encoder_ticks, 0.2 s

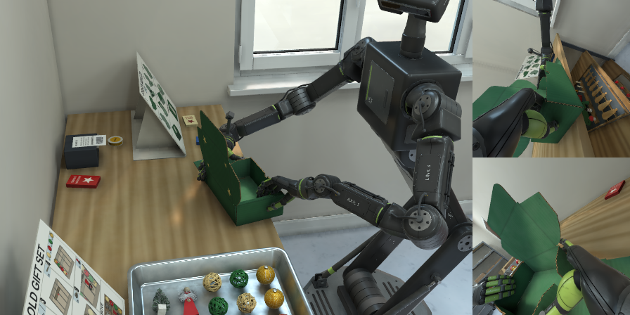R joints 35 30 -40 51 138 -63 -22, 526 -131 861, -31 94 -14, 95 31 0, 96, tips 14 -36 107, 27 143 97, 4 139 115, -18 145 97, -39 124 85. L joints 30 50 -63 119 21 -28 -10, 440 83 852, 62 -9 -78, -18 95 -26, 5, tips 16 -39 125, 21 -59 126, 4 -60 127, -13 -75 122, -28 -75 109. Torso joints 443. Base. Camera 806 1357 1791, -17 -85 -51, -98 19 2
2443,2393,1594,2632,3618,1329,1796,96,14,-36,107,27,143,97,4,139,115,-18,145,97,-39,124,85,2385,2619,1330,3399,2292,1732,1937,5,16,-39,125,21,-59,126,4,-60,127,-13,-75,122,-28,-75,109,443,0,0,2048

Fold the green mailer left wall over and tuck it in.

2440,2394,1595,2636,3618,1334,1797,96,15,-35,108,27,143,97,4,139,115,-18,145,97,-39,124,84,2385,2611,1330,3406,2272,1702,1931,0,18,-49,122,21,-48,122,4,-52,124,-13,-75,122,-28,-75,109,443,0,0,2048
